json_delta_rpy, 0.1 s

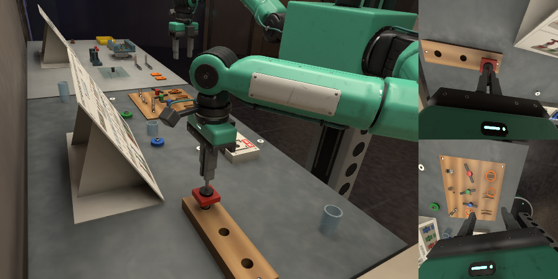R 404 -420 185, 0 0 -100, -96 -28 0, 60. L 637 236 111, 0 0 -100, 0 -100 0, 7. Base. Camera 888 658 453, -45 -76 -48, -88 47 7

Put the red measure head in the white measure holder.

{"left": {"position": {"x": -6.9, "y": -6.1, "z": 16.8}, "grip": 0.00}}
